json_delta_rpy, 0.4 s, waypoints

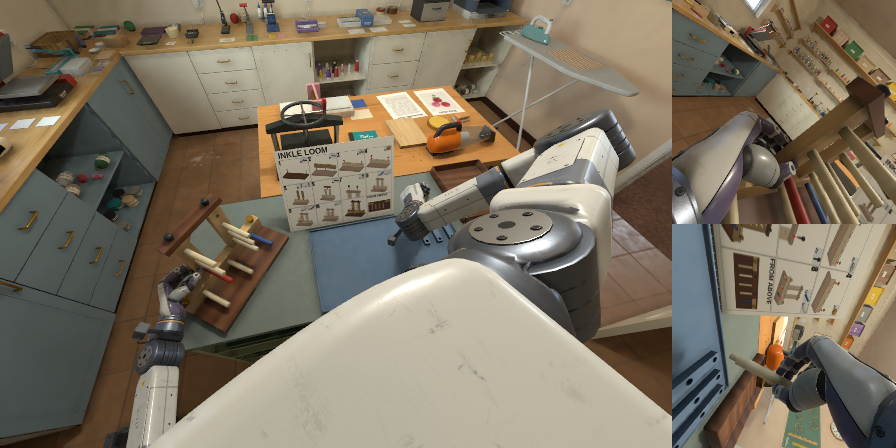R 326 -585 1014, -15 -85 -50, 98 -18 2, 10, tips 15 35 124, 20 61 125, 4 60 125, -13 55 122, -28 57 110. L 561 117 995, 40 -91 -11, -91 -40 -2, 16, tips 19 -33 124, 22 -64 127, 4 -64 126, -13 -63 122, -27 -59 108. Base. Camera 104 -43 1610, 45 -34 -82, -61 -79 0

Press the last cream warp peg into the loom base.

{"right": {"position": {"x": 39.2, "y": 116.4, "z": 15.0}, "rotation": {"roll": 18.9, "pitch": 0.5, "yaw": -15.8}, "grip": 0.00, "thumb": {"thumb_x": 1.1, "thumb_y": 15.1, "thumb_z": -5.0}, "index": {"index_x": -0.2, "index_y": -9.7, "index_z": -3.2}, "middle": {"middle_x": 0.5, "middle_y": -7.7, "middle_z": -3.1}, "little": {"little_x": 0.1, "little_y": 0.0, "little_z": 0.0}}, "left": {"position": {"x": -2.2, "y": -2.5, "z": -9.4}, "rotation": {"roll": -1.7, "pitch": 0.8, "yaw": -0.3}, "grip": 0.02, "thumb": {"thumb_x": 0.2, "thumb_y": -28.0, "thumb_z": -12.0}, "index": {"index_x": -1.7, "index_y": 22.2, "index_z": -8.2}, "middle": {"middle_x": 0.6, "middle_y": 9.8, "middle_z": -3.9}, "ring": {"ring_x": 0.5, "ring_y": 6.1, "ring_z": -1.9}, "little": {"little_x": -0.2, "little_y": 0.0, "little_z": 0.0}}}
